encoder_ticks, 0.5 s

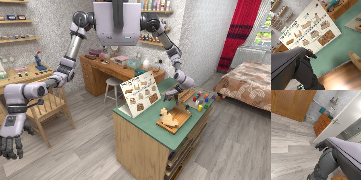R joints 21 22 82 23 -67 -3, 592 -425 1009, 0 0 -100, 100 0 0, 96, tips 15 -12 123, 26 105 124, 5 106 125, -16 106 122, -40 102 103. L joints -29 42 112 68 -89 -124, 190 380 885, 14 -1 -99, 67 74 9, 71, tips 15 12 123, 26 -105 125, 5 -44 76, -11 -40 66, -27 -38 59. Torso joints 783. Base. Camera 1052 -20 1510, -86 12 -49, 13 99 2
2292,2295,2980,2307,1286,2011,96,15,-12,123,26,105,124,5,106,125,-16,106,122,-40,102,103,1722,2526,3319,2819,1030,641,71,15,12,123,26,-105,125,5,-44,76,-11,-40,66,-27,-38,59,783,0,0,2048

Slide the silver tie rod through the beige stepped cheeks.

2292,2295,2980,2307,1286,2011,96,15,-12,123,26,105,124,5,106,125,-16,106,122,-40,102,103,1712,2512,3363,2811,1069,680,67,15,9,124,25,-99,126,5,-43,74,-11,-40,65,-27,-38,59,783,0,0,2048
